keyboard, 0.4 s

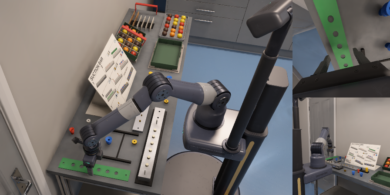R -188 1177 728, 0 100 0, 18 0 98, 76. Base. Camera 1213, 3 71 71, 100 -5 0

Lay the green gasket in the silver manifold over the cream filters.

> f19 e1
